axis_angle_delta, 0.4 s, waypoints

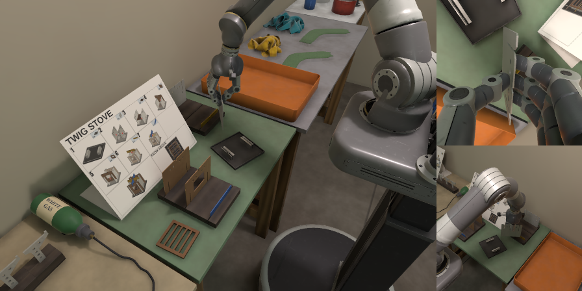R 600 -65 174, 13 9 -99, 79 60 16, 0, tips 0 -10 175, 30 10 177, 0 10 177, -30 10 177. Base. Camera 118 760 810, 38 -63 -68, -86 -51 -1

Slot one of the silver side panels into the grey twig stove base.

position: -10.3 1.4 -1.4; rotation: 0.03 0.00 1.00 24.8; thumb: 0.0 2.0 -1.0; index: 0.0 -1.0 -0.4; middle: 0.0 -1.0 -0.4; ring: 0.0 -1.1 -0.5
